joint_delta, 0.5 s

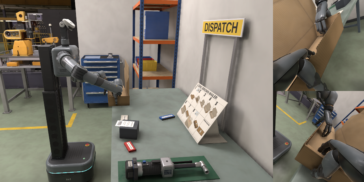R joints 48 69 -76 88 -56 49 93, 483 -185 883, 0 0 -100, -2 100 0, 48, tips 16 14 123, 26 79 124, 6 79 124, -16 80 121. L joints -7 19 -42 124 2 -69 15, 415 39 868, 0 -3 -100, -86 51 -1, 96, tips 17 13 122, 29 -106 123, 6 -107 125, -18 -107 121. Torso joints 726. Base. Camera 497 -1814 1522, 10 94 -31, 100 -10 1

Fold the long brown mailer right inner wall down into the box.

R500486500472506509486495t500505500i500499501m500501500r500495500 L510496502481519473501492t500500500i500500500m500518503r500500500 B500500500
